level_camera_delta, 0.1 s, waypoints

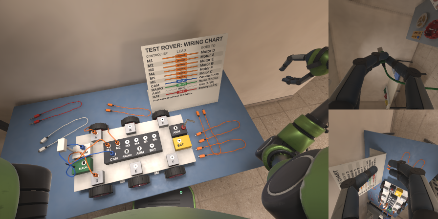R 490 480 443, -24 89 38, 42 45 -79, 24, tips 0 -22 145, 12 20 147, -12 20 146. L -993 118 -172, -98 7 -17, 5 99 9, 1, tips 0 13 145, 12 3 143, -12 -14 147. Base. Head -1 60. Camera 1647, 0 87 50, 100 0 0

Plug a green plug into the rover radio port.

R500500499499500500501t500500500i500500500m500500500 L499500499500500500499t500491496i500500500m500514495 B495410466 E499500
